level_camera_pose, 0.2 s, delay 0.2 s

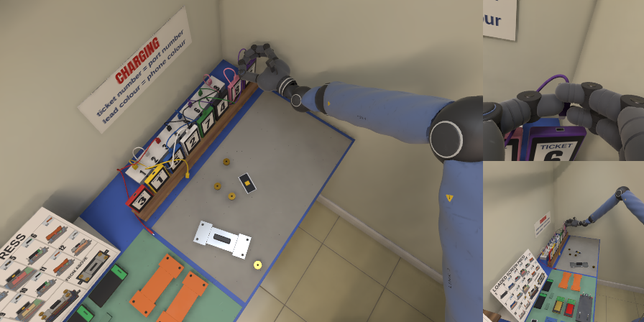R 24 858 702, -63 19 76, 74 -17 65, 0, tips 0 -11 158, 15 1 158, -15 15 163. Base. Camera 1880, 1 94 35, 100 -1 0
R506714425437519576574483565000t500500500i500500500m500500500 B500500500

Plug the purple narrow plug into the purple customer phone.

R507715425438518577575485564000t500507496i500497498m500489494
